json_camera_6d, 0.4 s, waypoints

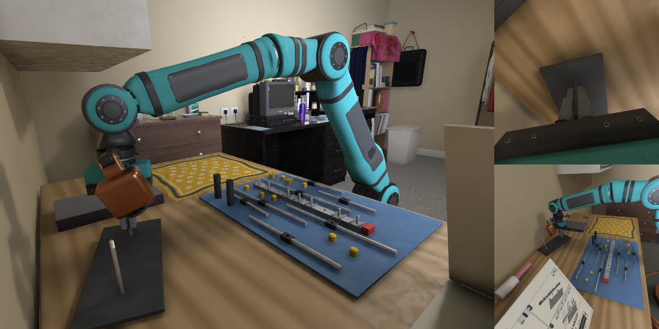R -240 115 527, 3 96 27, 95 -11 29, 6. Base. Camera 303, -3 -96 -27
{"arm": {"position": [-0.240, 0.115, 0.527], "rotation": [-0.308, -0.250, 0.918, 0.951, -0.111, 0.289], "gripper": 0.006}, "base": [0.000, 0.000, 0.000]}

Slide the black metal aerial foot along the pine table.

{"arm": {"position": [-0.229, 0.112, 0.530], "rotation": [-0.265, -0.253, 0.930, 0.964, -0.102, 0.247], "gripper": 0.000}, "base": [-0.001, 0.001, 0.000]}
